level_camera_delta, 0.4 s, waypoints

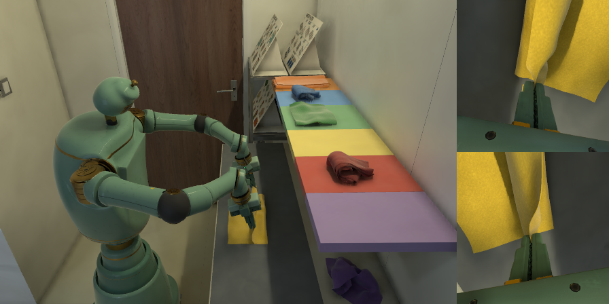R 59 838 950, 27 96 -1, 96 -27 -2, 2. L 77 838 1210, 27 96 0, -96 27 2, 2. Base. Camera 1767, -2 49 87, 100 3 0

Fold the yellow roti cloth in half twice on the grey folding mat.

R493502500500500493501 L493502501500499493501 B500500500
